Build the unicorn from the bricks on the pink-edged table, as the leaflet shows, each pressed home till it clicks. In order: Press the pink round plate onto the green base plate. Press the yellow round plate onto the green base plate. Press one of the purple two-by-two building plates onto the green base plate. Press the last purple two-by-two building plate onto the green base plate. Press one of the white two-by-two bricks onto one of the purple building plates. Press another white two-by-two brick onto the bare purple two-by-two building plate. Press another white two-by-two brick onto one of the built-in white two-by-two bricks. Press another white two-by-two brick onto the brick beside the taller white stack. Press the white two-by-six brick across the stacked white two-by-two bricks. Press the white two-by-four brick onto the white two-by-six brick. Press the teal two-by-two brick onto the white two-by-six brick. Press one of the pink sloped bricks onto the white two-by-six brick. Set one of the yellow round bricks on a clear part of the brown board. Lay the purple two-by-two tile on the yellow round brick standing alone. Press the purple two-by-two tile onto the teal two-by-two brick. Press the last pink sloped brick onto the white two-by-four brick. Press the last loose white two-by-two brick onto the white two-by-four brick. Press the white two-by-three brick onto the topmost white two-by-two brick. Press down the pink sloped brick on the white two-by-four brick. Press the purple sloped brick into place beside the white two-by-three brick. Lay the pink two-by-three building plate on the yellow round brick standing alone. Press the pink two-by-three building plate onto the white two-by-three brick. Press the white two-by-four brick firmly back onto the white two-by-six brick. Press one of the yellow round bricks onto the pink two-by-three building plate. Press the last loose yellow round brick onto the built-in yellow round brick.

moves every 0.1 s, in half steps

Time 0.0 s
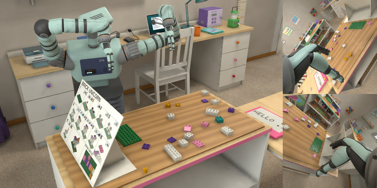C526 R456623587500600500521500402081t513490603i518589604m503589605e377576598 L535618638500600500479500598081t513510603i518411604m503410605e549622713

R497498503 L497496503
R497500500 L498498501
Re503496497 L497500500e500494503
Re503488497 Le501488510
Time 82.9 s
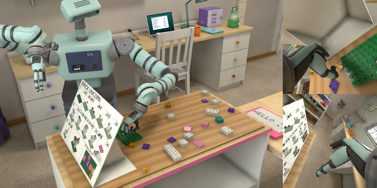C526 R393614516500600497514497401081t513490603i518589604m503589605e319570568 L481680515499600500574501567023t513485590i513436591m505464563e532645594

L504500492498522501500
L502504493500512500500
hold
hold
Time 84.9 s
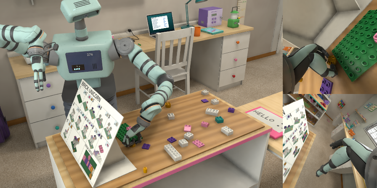C526 R393614516500600497514497401081t513490603i518589604m503589605e319570568 L482695513499600499586502551015t513480590i514443592m505464562e526653593

L500496503t501497500i500504500
L500492503t500499500i500501500
L498488501t500496499i500504499m500500498
L498482501m500500497
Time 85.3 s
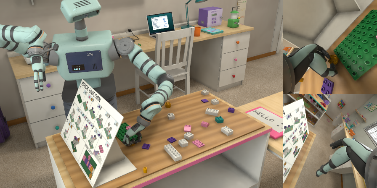C526 R393615516500600497514497401081t513490603i518589604m503589605e319570568 L482694513499600499586502551012t514479590i514445592m505464562e527652592

L498482501t501496499i501504499
L500484503t501497501i500500501m500500502
L500488503t501500500i500501500m500500502
Lt500500501i500499501m500500502
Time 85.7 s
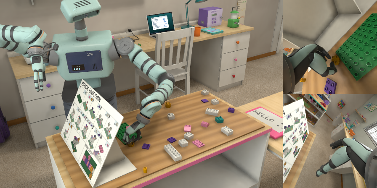C526 R393614516500600497514497401081t513490603i518589604m503589605e319570568 L482692513499600499586502551007t515475590i515447591m505464562e527651592

Lt500501500i500501500
Lt500497499i500503499m500500498
Lt500499500i500499500m500500501
L500492503t499506501i499493500m500500501
L500480503t499510501i499487500
L498466501t499510501i499490500
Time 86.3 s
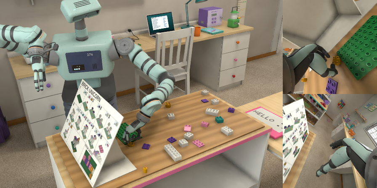C526 R393615516500600497514497401081t513490603i518589604m503589605e319570568 L483689513499600499586502551017t514481591i514440591m505464563e528650592

L498456501i499494500
L498456501t499503499
L500468503t500501499
L500480503
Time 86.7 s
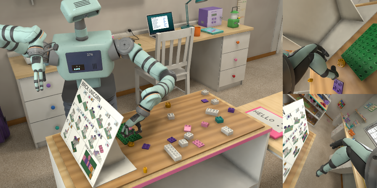C526 R393614516500600497514497401081t513490603i518589604m503589605e319570568 L482682513499600499586502551023t513485590i513436591m505464563e529646591

hold
hold
hold
L495514504
L491532505500498500500
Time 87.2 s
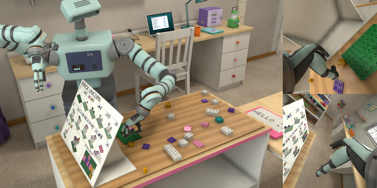C526 R393614516500600497514497401081t513490603i518589604m503589605e319570568 L482683513499600499586502551023t514485590i513436591m505464563e529646591

L490546506498496501500
L492554506498496501500
L494542505
L497526503
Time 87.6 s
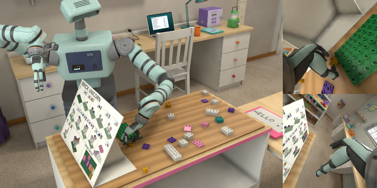C526 R393615516500600497514497401081t513490603i518589604m503589605e319570568 L480693514498600499585503553023t514485590i513436591m505464563e527652593

L500512503
hold
hold
Lt500498500i500503500
Lt501492500i501508500
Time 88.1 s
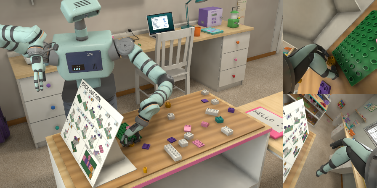C526 R393614516500600497514497401081t513490603i518589604m503589605e319570568 L481695514498600498585502553022t514485590i513436591m505464563e527653594

Lt500493501i500502500
Lt500498499i500502499m500500498
Lt499500500i501504500m500499500
Lt500499500
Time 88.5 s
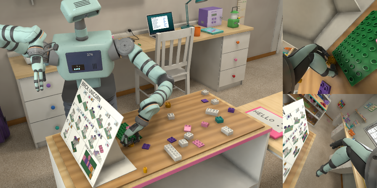C526 R393614516500600497514497401081t513490603i518589604m503589605e319570568 L481695514498600498585502553016t514481590i514441591m505464562e527653594

Lt501497500m500500501
L498494501t501496500i500504500
L498490501t501496500
L500484503t500500499i500501499
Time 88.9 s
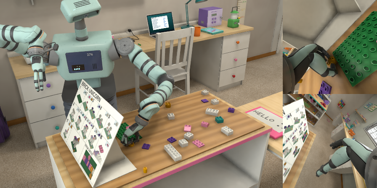C526 R393615516500600497514497401081t513490603i518589604m503589605e319570568 L480695514498600498585502553013t514479591i514444592m505463563e527653593

L500482503t500497498i501504498m500500498
L501484502m500500497
L501488502
L498492501m500500497
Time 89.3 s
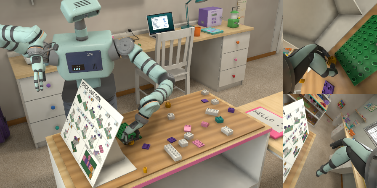C526 R393614516500600497514497401081t513490603i518589604m503589605e319570568 L481692514498600498585502553014t514479590i515442592m505463560e528651593

hold
hold
Li501507498m500500497
L500494503
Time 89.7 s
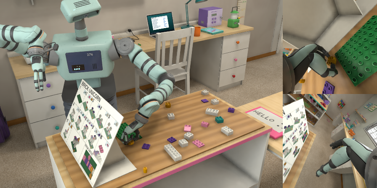C526 R393615516500600497514497401081t513490603i518589604m503589605e319570568 L480692514498600498585502553015t514480591i514441593m505463557e528651593

L500482503
L500470503500498500500i501508497m500499498
L495462504500486500500
L494462505501472502500
